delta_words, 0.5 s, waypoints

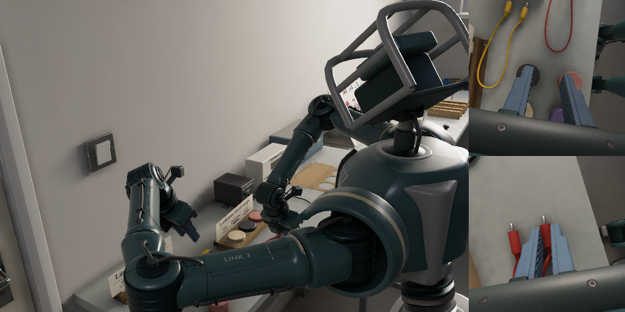R 136 739 1173, 32 87 38, 77 0 -64, 11. L -135 565 924, 31 86 39, 78 0 -62, 32. Base. Camera 1604, -2 37 93, 100 4 0

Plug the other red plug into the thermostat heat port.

R right 9 up 20 away 11 close 11 L right 20 down 10 away 23 close 4 B500500500
